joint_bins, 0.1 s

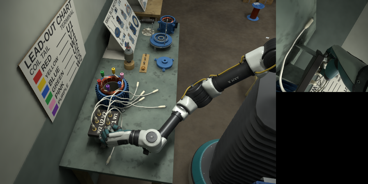R joints 11 39 65 -50 -60 14, 396 -709 113, -40 -91 -14, 91 -40 0, 0, tips 16 35 106, 19 55 108, 7 45 62, -11 43 56, -22 42 50. Torso joints 337. Base. Camera 749 -373 911, -58 -28 -77, -44 90 0

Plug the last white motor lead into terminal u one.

128 128 130 129 127 126 0 128 128 128 128 128 128 128 128 128 128 128 128 128 128 128 128 128 128 128
